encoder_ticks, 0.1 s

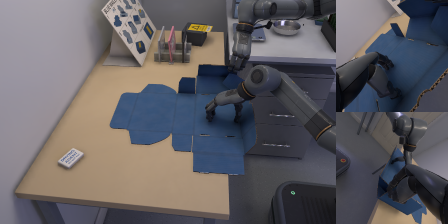R joints 22 55 -27 121 77 -73 -44, 498 -157 105, 17 -7 -98, 4 100 -6, 0, tips 13 35 122, 23 43 120, 6 55 124, -14 59 122. L joints 22 26 -49 106 6 -73 49, 538 35 18, 1 0 -100, -98 20 -1, 70, tips 16 -5 123, 28 -90 124, 6 -92 124, -17 -91 121. Torso joints 677. Base. Camera 588 865 699, 14 -76 -63, -99 -16 -3
2302,2673,1740,3422,2919,1221,1552,0,13,35,122,23,43,120,6,55,124,-14,59,122,2294,2343,1490,3257,2116,1219,2602,70,16,-5,123,28,-90,124,6,-92,124,-17,-91,121,677,0,0,2048

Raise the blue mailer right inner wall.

2289,2680,1798,3397,3001,1219,1533,4,13,31,122,24,49,122,6,59,124,-14,63,122,2285,2343,1483,3240,2109,1236,2607,70,17,-4,124,27,-90,124,6,-91,125,-17,-91,121,677,0,0,2048
